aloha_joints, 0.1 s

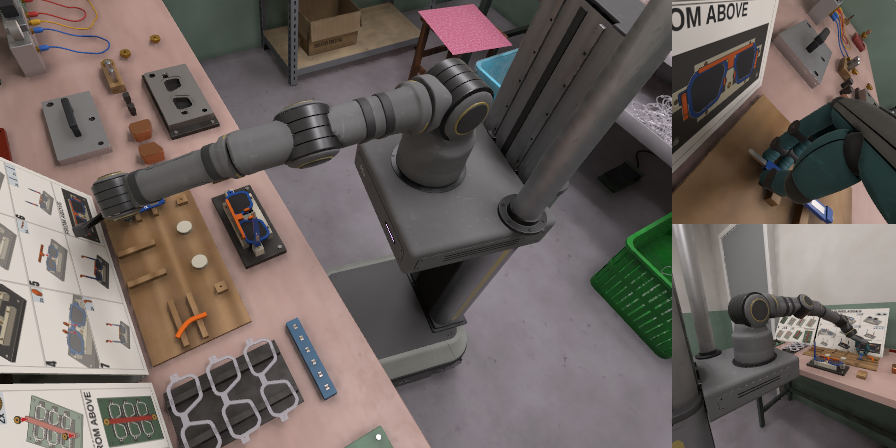R joints -11 84 -33 36 -8 58 90, 652 -110 827, 1 -5 -100, 21 -98 5, 5, tips 13 29 104, 20 45 106, 5 47 106. Torso joints 589. Base. Camera 461 498 1580, -23 -52 -82, -95 29 9
[-0.187, 1.467, -0.581, 0.627, -0.140, 1.014, 1.565, 0.06, 0.013, 0.029, 0.104, 0.020, 0.045, 0.106, 0.005, 0.047, 0.106, 0.589, 0.000, 0.000, 0.000]

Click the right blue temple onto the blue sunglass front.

[-0.212, 1.261, -0.540, 0.908, -0.115, 0.847, 1.476, 0.00, 0.014, 0.036, 0.102, 0.019, 0.040, 0.104, 0.005, 0.043, 0.103, 0.589, 0.000, 0.000, 0.000]
